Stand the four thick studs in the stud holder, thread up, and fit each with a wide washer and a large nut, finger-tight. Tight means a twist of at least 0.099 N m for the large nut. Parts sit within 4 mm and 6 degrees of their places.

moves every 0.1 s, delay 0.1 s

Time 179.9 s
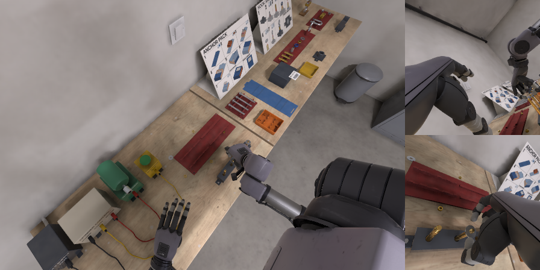C563 R531691317503600500463501593020t516522608i523571609m505544573r489540565l473537559e597637238 L480666261529542586487591460096t515512623i526395624m505394625r484394622l460398603e519644163 E448563

R500498500m500500501
R500495500
R500492500
R500489500
R500490500
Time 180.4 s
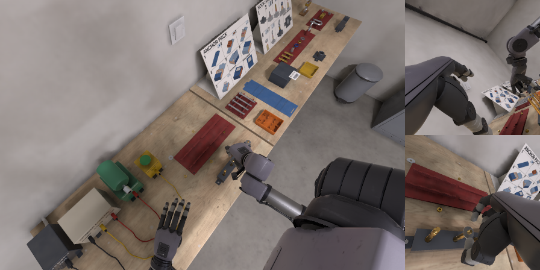C563 R531689317503600500463501593020t516522608i523571609m505543574r489540566l473537559e598637239 L480666261529542586487591460096t515512623i526395624m505394625r484394622l460398603e519644163 E448563

hold
hold
hold
R490498503
R478497507
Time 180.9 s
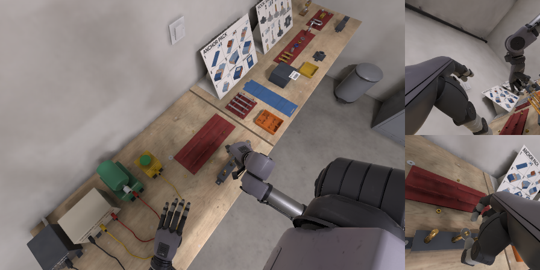C563 R531687317503600500463502593020t516522608i523571609m505543574r489540566l473537559e598637239 L480666261529542586487591460096t515512623i526395624m505394625r484394622l460398603e519644163 E448563

R465498510
R457501510
R453502510
R452503509500500501500
R453505507
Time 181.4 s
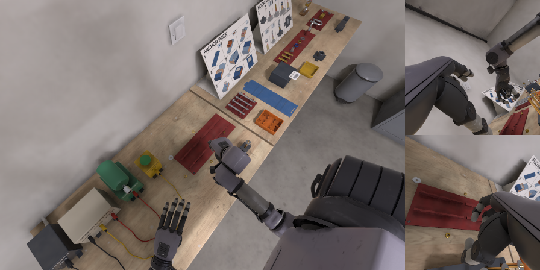C563 R509687323503600499463501593020t516522608i523571609m505543574r489540566l473537559e573647239 L480666261529543586486590460096t515512623i526395624m505394625r484394622l460398603e519644163 E448563

R453507506
R462506504
R480503502
hold
hold
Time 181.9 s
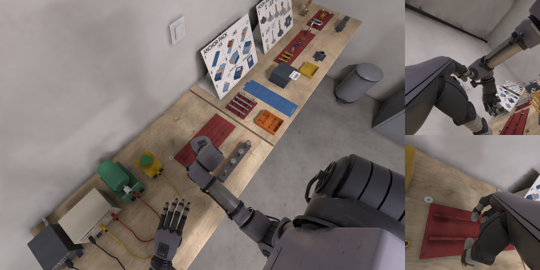C563 R491689325502600499463501593020t516522608i523571609m505543574r489540566l473537559e550650240 L480666261529542586486591460096t515512623i526395624m505394625r484394622l460398603e519644163 E448563

hold
hold
B500505500
B500515500
B500525500
